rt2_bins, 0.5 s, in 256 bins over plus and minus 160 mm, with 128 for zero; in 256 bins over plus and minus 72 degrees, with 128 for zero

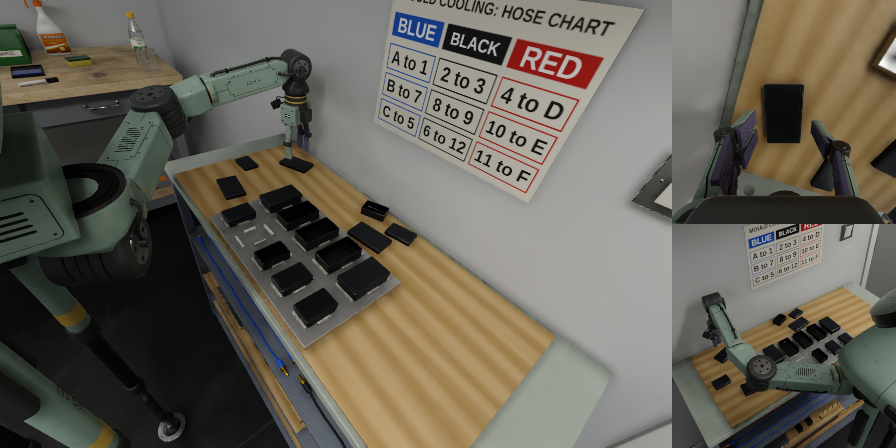R 767 298 918, 0 0 -100, -93 -38 0, 69. Base. Camera 280 -469 1392, 51 57 -65, 78 -62 7

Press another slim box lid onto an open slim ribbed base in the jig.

0 128 129 101 128 128 128 108 128 128 128
